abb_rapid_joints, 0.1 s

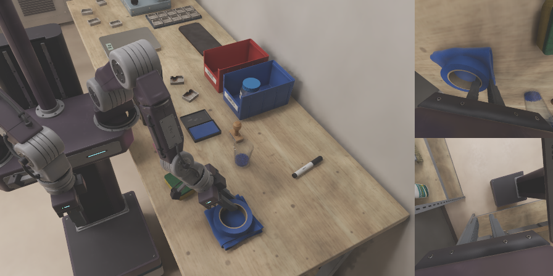R joints -32 20 102 0 57 -56, 367 4 152, 0 0 -100, -100 3 0, 30. L joints 14 38 117 -85 28 134, 446 407 39, 21 53 -82, -93 37 0, 20. Torso joints 699. Camera 872 110 893, -60 30 -74, 44 90 1
T_ROB_R: MoveAbsJ [-31.9,20.4,102.2,0.1,57.4,-56.1], vmax, fine, tool0;
T_ROB_R: g_MoveTo 29.8;
T_ROB_L: MoveAbsJ [13.5,38.5,117.0,-85.4,28.2,134.2], vmax, fine, tool0;
T_ROB_L: g_MoveTo 20.3;
Set_torso [698.5];

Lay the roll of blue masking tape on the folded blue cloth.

T_ROB_L: MoveAbsJ [13.5,38.7,116.9,-85.4,28.2,134.2], vmax, fine, tool0;
T_ROB_L: g_MoveTo 40.3;
